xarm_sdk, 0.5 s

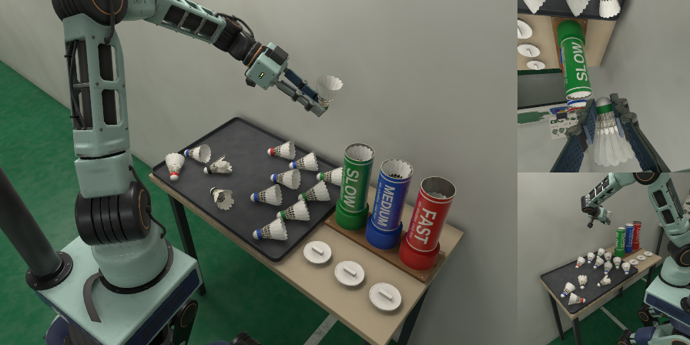R 551 -131 315, 20 -80 -57, 97 24 0, 25. Camera -214 -517 845, 60 46 -66, 56 -82 -6
arm.set_servo_cartesian([551.3, -130.5, 314.9, -179.6, 55.2, 104.4])
arm.set_gripper_position(152)

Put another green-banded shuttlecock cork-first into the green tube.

arm.set_servo_cartesian([516.5, -227.7, 302.0, -180.3, 66.1, 101.9])
arm.set_gripper_position(128)
